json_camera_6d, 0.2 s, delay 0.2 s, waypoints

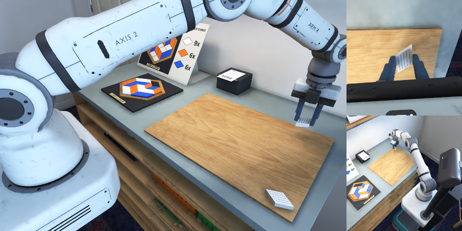R 416 11 690, 2 84 54, 77 33 -54, 33. Base. Camera 466, -2 -84 -54
{"arm": {"position": [0.416, 0.011, 0.690], "rotation": [0.634, -0.429, 0.644, 0.773, 0.332, -0.540], "gripper": 0.033}, "base": [0.000, 0.000, 0.000]}

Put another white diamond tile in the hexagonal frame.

{"arm": {"position": [0.341, -0.023, 0.735], "rotation": [0.690, -0.403, 0.601, 0.724, 0.363, -0.587], "gripper": 0.031}, "base": [0.000, 0.000, 0.000]}
